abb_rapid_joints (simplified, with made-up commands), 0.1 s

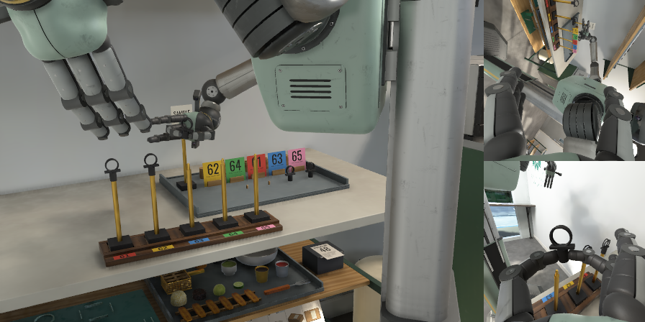R joints 53 68 -79 83 -49 81 97, 435 -262 264, -15 99 1, 98 14 14, 11, tips 0 -17 129, 23 83 143, 0 12 130, -23 83 143. L joints 55 142 -61 129 -40 85 -131, 206 366 495, 11 -87 -47, 24 -44 87, 126, tips 0 76 145, 23 -74 147, 0 -74 147, -23 -74 147. Torso joints 894. Base. Camera -89 827 527, 32 -91 -27, -95 -32 -3
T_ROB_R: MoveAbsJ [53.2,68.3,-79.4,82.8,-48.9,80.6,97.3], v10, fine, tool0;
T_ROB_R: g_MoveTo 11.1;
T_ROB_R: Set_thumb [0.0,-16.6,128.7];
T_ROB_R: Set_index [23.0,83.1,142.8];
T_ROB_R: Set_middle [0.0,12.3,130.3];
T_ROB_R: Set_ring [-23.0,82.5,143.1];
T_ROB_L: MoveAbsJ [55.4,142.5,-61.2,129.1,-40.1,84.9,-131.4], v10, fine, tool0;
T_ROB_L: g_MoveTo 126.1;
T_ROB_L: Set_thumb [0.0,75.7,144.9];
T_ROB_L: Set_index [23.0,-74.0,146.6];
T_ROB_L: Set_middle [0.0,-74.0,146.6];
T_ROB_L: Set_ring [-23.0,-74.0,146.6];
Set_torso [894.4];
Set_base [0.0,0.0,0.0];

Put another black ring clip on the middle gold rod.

T_ROB_R: MoveAbsJ [53.0,64.8,-81.5,80.9,-51.2,84.2,99.6], v150, fine, tool0;
T_ROB_R: g_MoveTo 0.0;
T_ROB_R: Set_thumb [0.0,-13.6,127.2];
T_ROB_R: Set_index [23.0,82.8,142.9];
T_ROB_R: Set_middle [0.0,8.6,128.4];
T_ROB_R: Set_ring [-23.0,82.5,143.2];
T_ROB_L: Set_index [23.0,-74.1,146.5];
T_ROB_L: Set_middle [0.0,-74.1,146.5];
T_ROB_L: Set_ring [-23.0,-74.1,146.5];
Set_base [0.0,-0.1,0.0];
